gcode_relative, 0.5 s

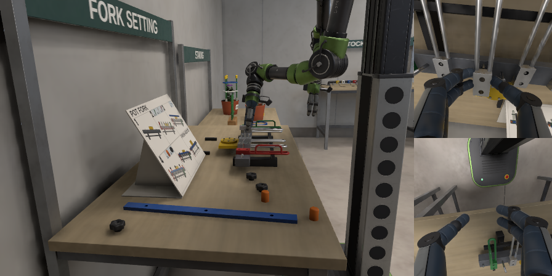R 119 -200 132, 10 10 -99, 0 100 10, 45, tips 0 -32 146, 12 30 147, -12 31 146. L 410 0 109, 15 -5 -99, 1 100 -5, 24, tips 0 19 144, 12 -22 146, -12 -21 146. Base. Camera 368 1350 396, 16 -96 -24, -99 -16 -4

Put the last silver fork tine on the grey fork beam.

T1 G91 G1 X0.0 Y0.0 Z0.0 A0.0 B0.0 C0.0 S45.9
T2 G91 G1 X-0.5 Y-0.7 Z-25.0 A0.1 B1.2 C-0.4 S9.0
